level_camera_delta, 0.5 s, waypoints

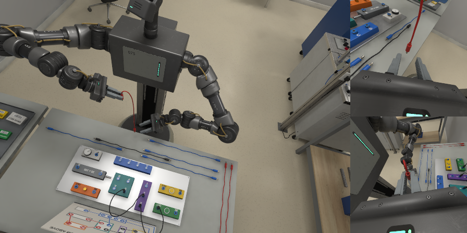R -130 771 589, 86 51 7, 8 0 -100, 12. L -23 1095 612, -85 50 -15, -17 0 98, 39. Base. Camera 1986, 13 83 54, 99 -16 0

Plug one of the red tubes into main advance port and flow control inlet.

R500500500500500500489 L492499497 B500500500
